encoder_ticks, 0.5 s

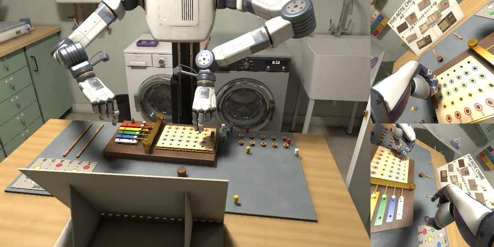R joints 39 41 -38 98 70 -71 -24, 558 -180 1021, 0 0 -100, 54 84 0, 30, tips 15 16 124, 15 77 125, 6 44 74, -10 40 66, -22 39 59. L joints 83 37 -118 119 28 -68 103, 478 110 961, 0 0 -100, -100 3 0, 3, tips 15 -36 124, 24 -52 126, 6 -55 125, -10 -43 56, -22 -42 51. Torso joints 840. Base. Camera 1418 181 1490, -87 -11 -48, -12 99 -2
2491,2516,1618,3158,2841,1243,1777,30,15,16,124,15,77,125,6,44,74,-10,40,66,-22,39,59,2997,2468,700,3403,2367,1270,3223,3,15,-36,124,24,-52,126,6,-55,125,-10,-43,56,-22,-42,51,840,0,0,2048

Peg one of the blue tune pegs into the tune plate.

2487,2516,1618,3156,2840,1247,1774,30,16,16,124,15,78,125,6,43,73,-10,40,66,-21,39,59,2939,2387,714,3341,2343,1249,3252,0,17,-45,121,22,-46,123,6,-52,123,-10,-43,56,-21,-41,51,843,0,0,2048
